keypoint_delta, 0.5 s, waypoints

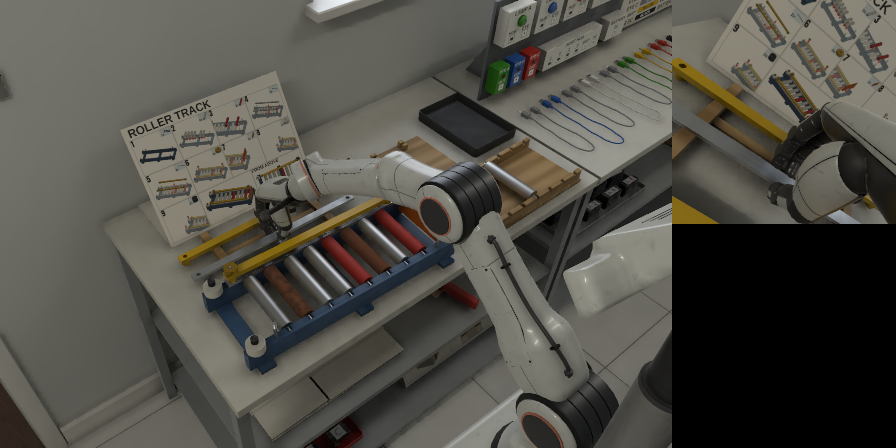R -142 1076 1074, 0 100 1, -60 0 80, 14, tips 22 50 176, 34 85 177, 9 85 177, -15 61 79, -31 60 72. Base. Camera 1106, 0 70 72, 100 0 0

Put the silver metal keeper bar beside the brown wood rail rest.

R500501500508499489493499510t500492500i500508500m500508500r500499502l500499502 B500500500
